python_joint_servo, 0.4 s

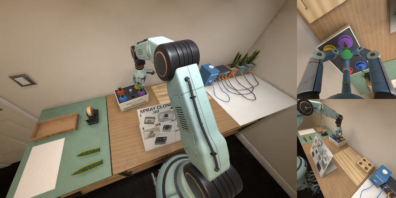R joints -6 40 72 -1 65 -119, 607 62 191, 1 0 -100, -58 82 -1, 25, tips 0 -20 146, 18 10 146, -19 11 146. Torso joints 322. Base. Head -18 50. Camera 41 186 709, 61 -20 -77, -31 -95 0
arm.servo_j([-0.103, 0.692, 1.250, -0.012, 1.127, -2.080])
arm.gripper.move(0.025)
arm.move_thumb(0.000, -0.020, 0.146)
arm.move_index(0.018, 0.010, 0.146)
arm.move_middle(-0.019, 0.011, 0.146)
torso.move(0.322)
base.move(0.000, 0.000, 0.000)
head.move(-0.316, 0.873)

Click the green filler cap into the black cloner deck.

arm.servo_j([-0.229, 0.739, 1.316, -0.016, 1.021, -1.964])
arm.gripper.move(0.010)
arm.move_thumb(0.000, -0.011, 0.142)
arm.move_index(0.007, 0.003, 0.141)
arm.move_middle(-0.009, 0.006, 0.142)
head.move(-0.313, 0.872)
